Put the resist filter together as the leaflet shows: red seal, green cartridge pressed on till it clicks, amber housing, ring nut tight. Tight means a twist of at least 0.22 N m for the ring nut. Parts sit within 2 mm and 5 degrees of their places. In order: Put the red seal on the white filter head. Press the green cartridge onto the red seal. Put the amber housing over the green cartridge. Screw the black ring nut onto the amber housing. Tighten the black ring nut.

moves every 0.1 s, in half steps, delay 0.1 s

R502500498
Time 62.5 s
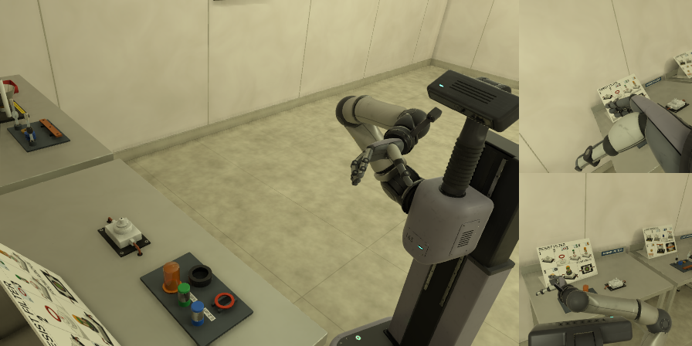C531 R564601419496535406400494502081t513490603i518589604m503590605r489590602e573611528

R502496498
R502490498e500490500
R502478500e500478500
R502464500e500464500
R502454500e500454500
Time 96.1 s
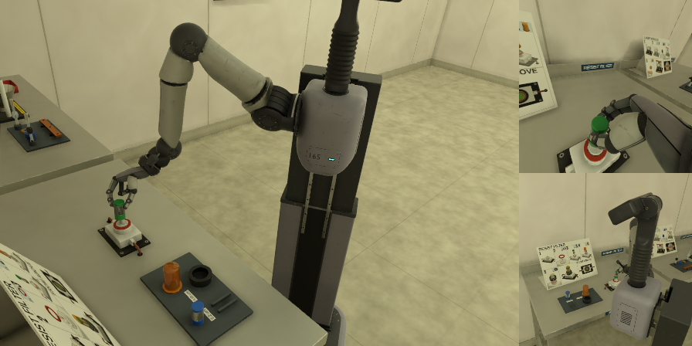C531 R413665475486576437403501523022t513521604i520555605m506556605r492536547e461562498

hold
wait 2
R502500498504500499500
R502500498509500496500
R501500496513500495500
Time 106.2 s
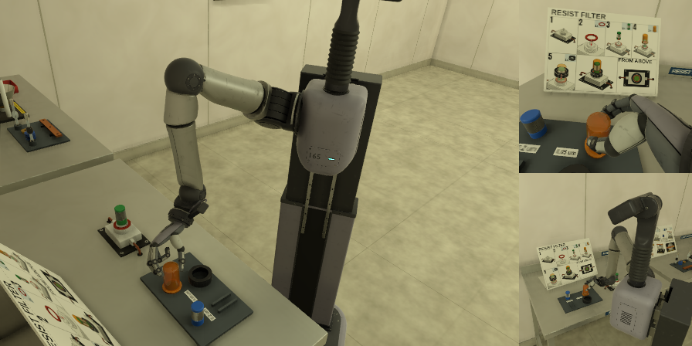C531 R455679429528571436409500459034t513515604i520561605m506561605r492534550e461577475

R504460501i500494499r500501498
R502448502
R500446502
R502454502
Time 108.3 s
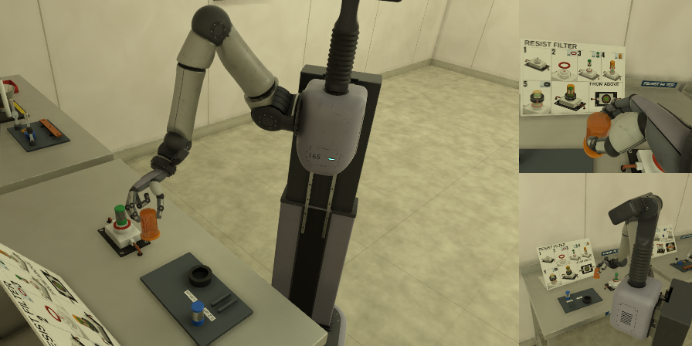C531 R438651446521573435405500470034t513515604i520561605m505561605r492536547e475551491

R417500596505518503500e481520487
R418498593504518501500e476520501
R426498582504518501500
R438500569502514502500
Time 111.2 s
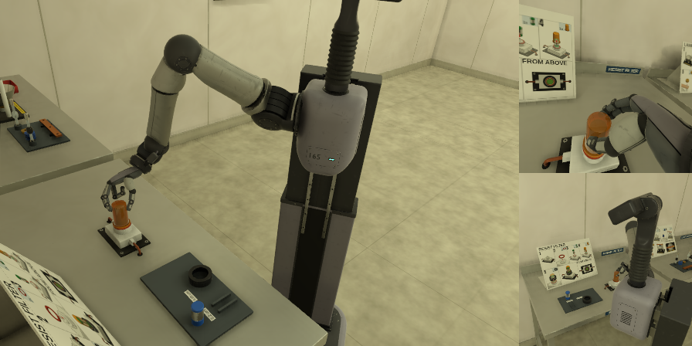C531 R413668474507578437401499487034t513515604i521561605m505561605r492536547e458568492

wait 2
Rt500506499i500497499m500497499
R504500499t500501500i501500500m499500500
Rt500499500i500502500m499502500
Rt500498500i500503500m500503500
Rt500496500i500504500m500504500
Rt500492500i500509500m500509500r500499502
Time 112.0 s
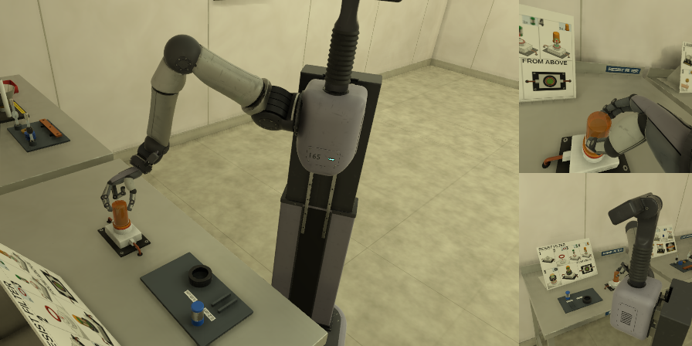C531 R413668475507578437401499488038t513513604i520563606m505563605r492536547e458568492

Rt500492500i500510500m500510500r500499504
Rr500499504
Rr500499505
Rm500501500r500499504
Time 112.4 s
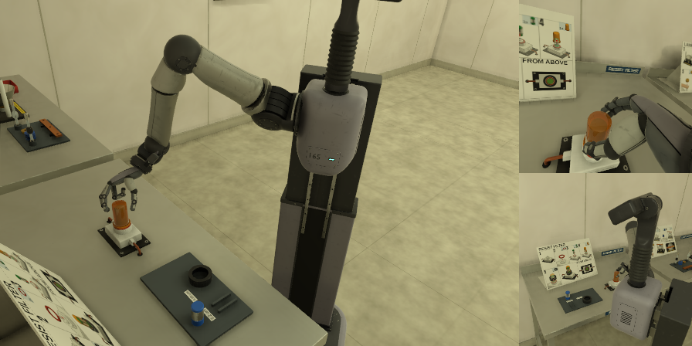C531 R413668475507578437401499488056t513505604i520574606m505574605r492534551e458568492

Rr500500503
Rr500500502
R502490502
R501478506
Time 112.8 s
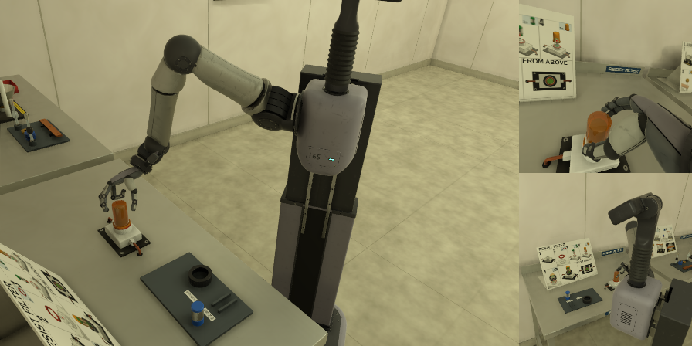C531 R413668475507578437401499488057t513504604i520574606m505574605r492534555e458568492

R502464510
R501454514
R506448509500498500500
R514448497500494500500
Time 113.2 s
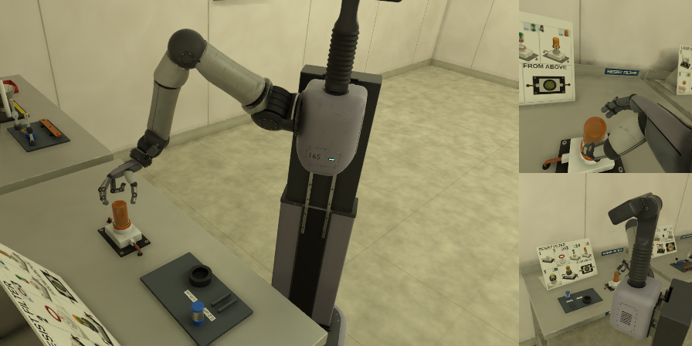C531 R413663476507578437401499487057t513504604i520574606m505574605r492534555e460565492

R535458479498484498500t500498500i500502500m500502500
R561474456498472498500
R584490439495462497500t500497500i500503500m500503500
R594498429495456497500
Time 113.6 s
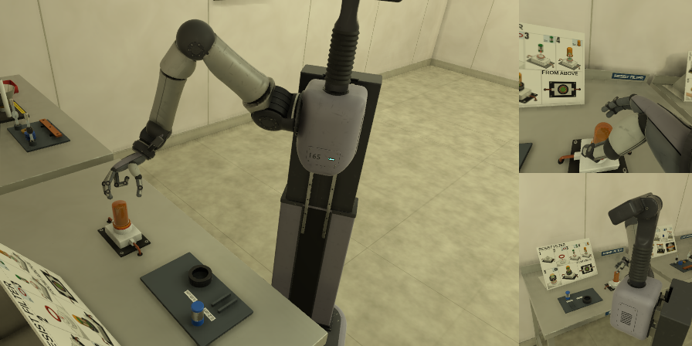C531 R419656472514577438403500477061t513503604i520576606m505576605r492534555e466559491

R600500426495454497500t500497500i500503500m500503500
R602500427495454497500
R602500427495454497500t500497500i499503500m500503500
R600500427495454497500
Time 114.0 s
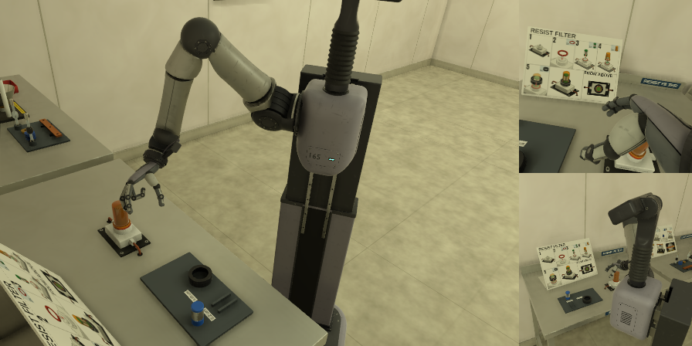C531 R437656460531575442412500453067t513500604i520579606m505579605r492534555e469557489

R598502426495454497500t500497500i500503500m500503500
R596504426495454497500
R591514431495458497500t500498500i500502500m500503500
R578532442497464496500
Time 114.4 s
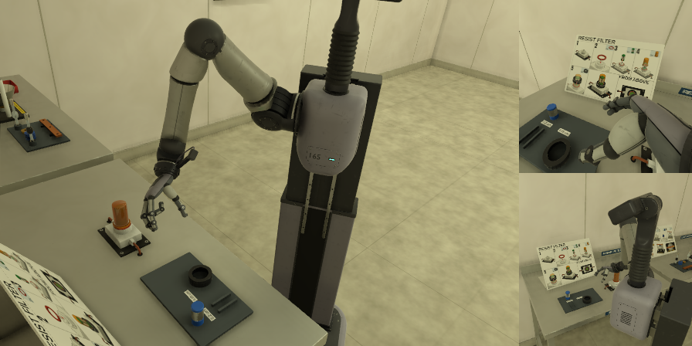C531 R453657447547573451428500431073t512497604i520582606m505582605r492534555e471557485

R562550453497474496500m500501500
R544566467498482498500
R531574480498488498500
R518578490
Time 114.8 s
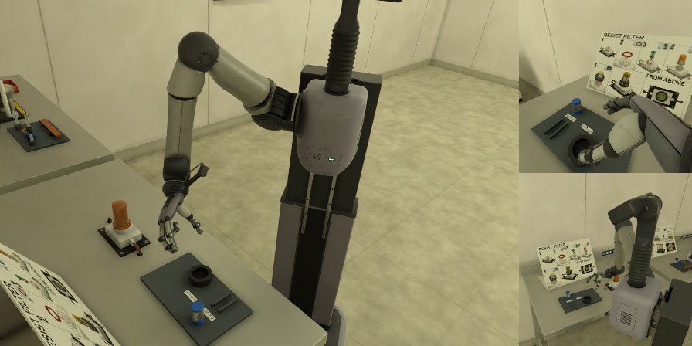C531 R464668439556571458440500420075t512496604i520583606m505583605r492534555e466566478

R511572496500496500500
R506558499
R504538499
hold
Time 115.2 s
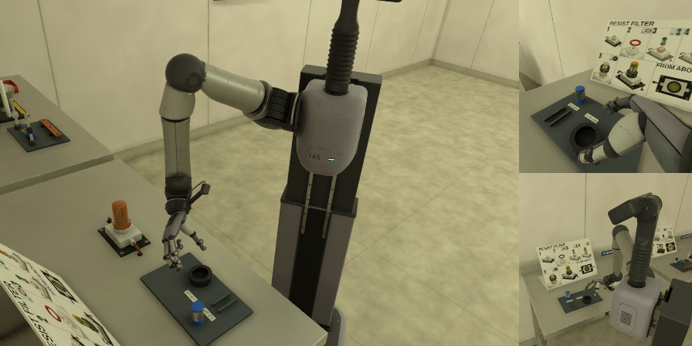C531 R466678438557571459441500419075t512496604i520583606m505583605r492534555e461576476

hold
hold
hold
R508508498
R513518495
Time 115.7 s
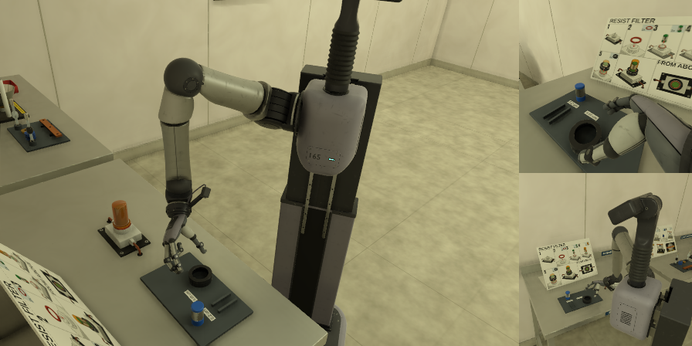C531 R466679438557571459441500419075t512496604i520583606m505583605r492534555e461577476

R518528490
R520532488
R520530490
R519526492
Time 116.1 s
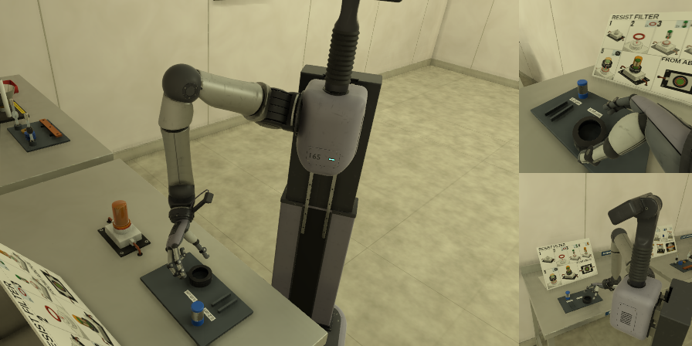C531 R469684437557571459441500419075t512496604i520583606m505583605r492534555e459582474

R517520493
R513516493
R509510494
hold
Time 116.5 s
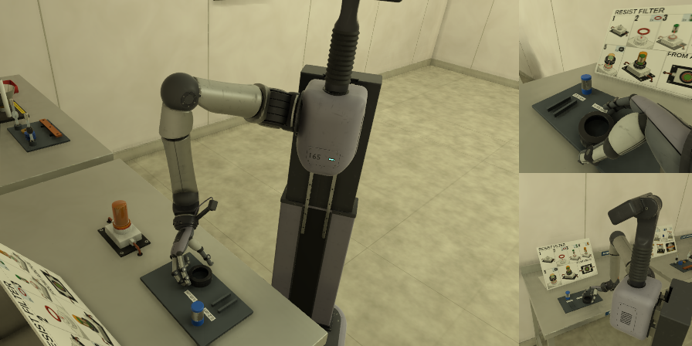C531 R471687436557571459441500419075t512496604i520583606m505583605r492534555e459585473

hold
Rt500505500i500497500m500496500
Rt500506500i500496500m500495500
R502498500t500506500i500496500m500495500
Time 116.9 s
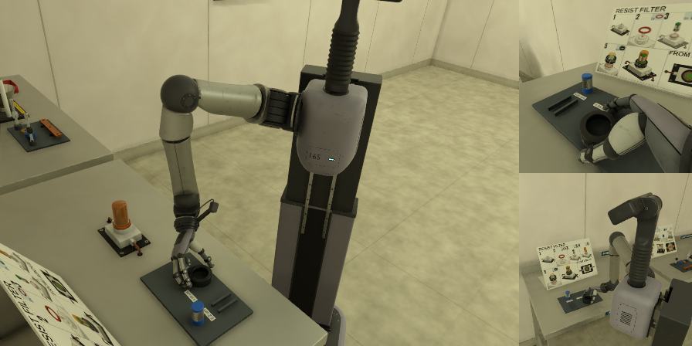C531 R471688435557571459441500419071t513498604i520581606m505581605r492534555e459586472

Rt500506500i500496500m500495500
Rt500506500i500496500m500495500
Rt500506500i500496500m500495500
Rt500505500i500496500m500495500
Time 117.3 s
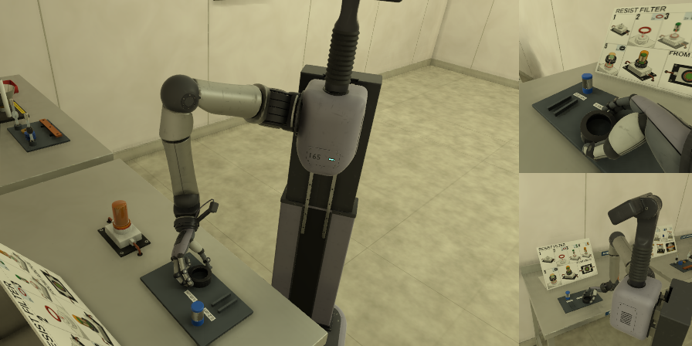C531 R471688435557571459441500419057t513506604i520576606m505575605r492534555e459586472

Rt500500501i500496500m500500499
Rt500501500i500501500
Rt500508500i500499500m500497500r500500499
Rt501514499i500497500m500494500r500500497
Rt501516499i500493500m500492500
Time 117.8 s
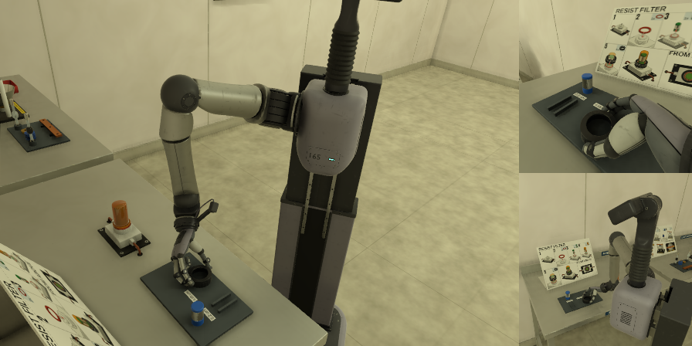C531 R471688435557571459441500419055t513507605i520575606m505575605r492534555e459586472

R502496500t501514499m500492499
R502488500t501515499i499492500m500491499r500500498
R500476500r500500498
R500460500i499493500r500500498
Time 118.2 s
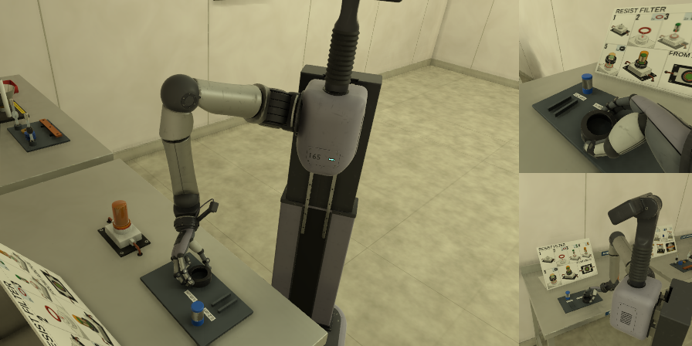C531 R471687435557571459441500419054t513508605i520574605m505574605r492534552e459584473

R502448500
R502448500r500500498
R504456499
R502472500
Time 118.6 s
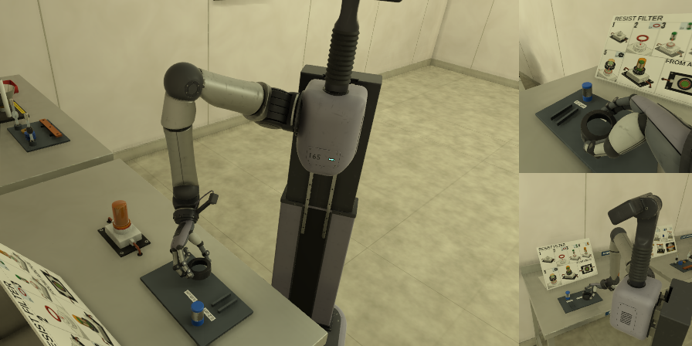C531 R471680435557572459441500419054t513508605i520574605m505574605r492534550e461578474

Rt500515498r500501498
hold
hold
R504484499
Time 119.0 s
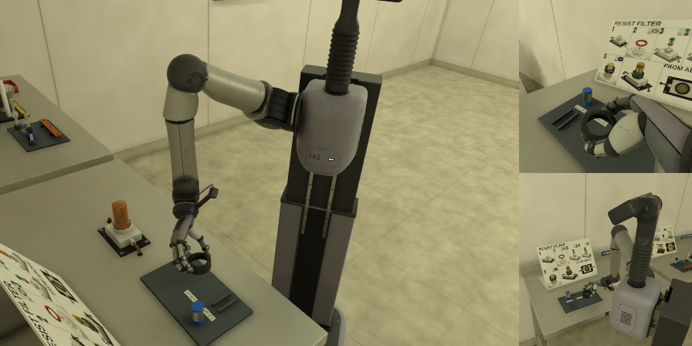C531 R471677435557571459441500419054t513508605i520574605m505574605r492535548e463574475

R504466499r500501499
R504444499
R498428502500498500500
R486418511500494500500
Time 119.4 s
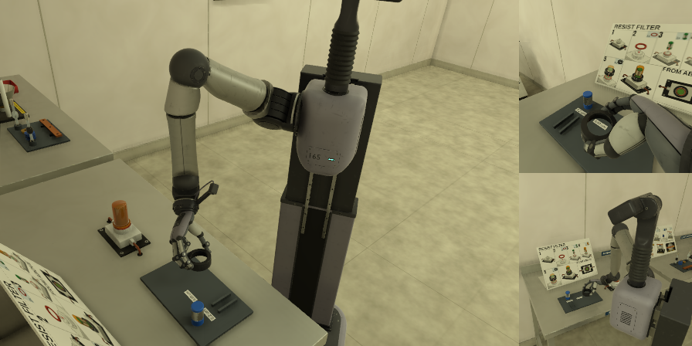C531 R471673435557571459441500419054t513508604i520574605m505574605r492536547e465570476

R468418523500490500500
R442434538500484502500
R419456553500478502500
R402476562500474502500
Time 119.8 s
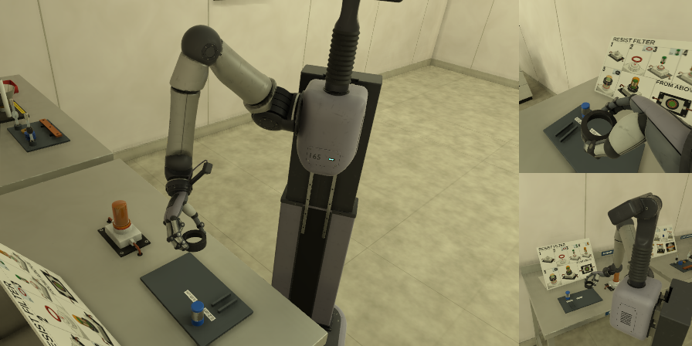C531 R466659438558572462445500416054t513508604i520574605m505574605r492536546e470559482

R393488568500472502500
R391496570503470504500
R392498572503470504500
R394500572503470504500
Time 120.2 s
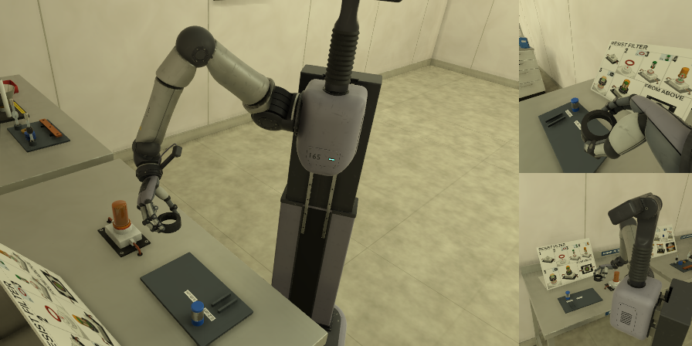C531 R449656449563572471459499409054t513508604i520574605m505574605r492536546e465562485

R394500572503470504500
R393500570501472504500
R395500567501472504500
R406502561501476504500e449578543
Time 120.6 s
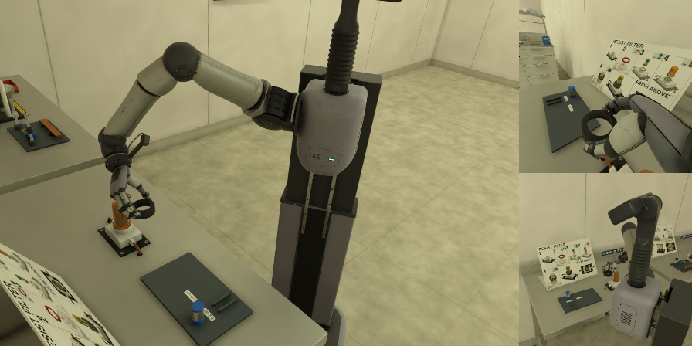C531 R431657461565574484476500403054t513508604i520574605m505574605r492536546e457573488

R421504552501480504500e457574543
R440508538500486502500e467566539
R460510526500490502500
R478508514
